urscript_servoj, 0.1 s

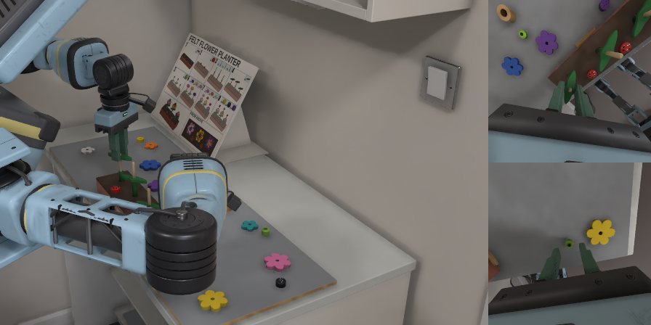R joints 131 74 -106 132 -92 83 -112, 379 -323 54, 0 0 -100, -17 -98 0, 36. L joints 128 28 -91 108 97 -90 14, 463 88 124, 0 0 -100, -91 -42 0, 20. Torso joints 356. Base. Camera -214 -1161 784, 59 68 -44, 76 -65 1
servoj([2.2837, 1.2939, -1.8584, 2.3055, -1.6108, 1.4556, -1.9601]) # right
rq_move(171) # right
servoj([2.2349, 0.4949, -1.5903, 1.8804, 1.6926, -1.5775, 0.2437]) # left
rq_move(208) # left
set_torso([0.356])
set_base([0.000, 0.000, 0.0000])

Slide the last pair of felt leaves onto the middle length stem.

servoj([2.2141, 0.4962, -1.6010, 1.8853, 1.6688, -1.5627, 0.2463]) # left
rq_move(218) # left
